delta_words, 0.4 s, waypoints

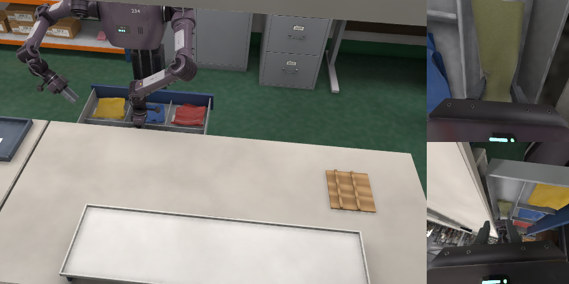R -623 1248 1468, 71 66 -27, 7 31 95, 35. L -317 1431 1425, -2 98 -19, -9 -19 -98, 50. Base. Camera 2130, 2 72 69, 100 -3 0

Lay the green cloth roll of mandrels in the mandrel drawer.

R left 1 down 1 near 1 tipleft 1 L down 2 tipaway 0 open 14 B500500500
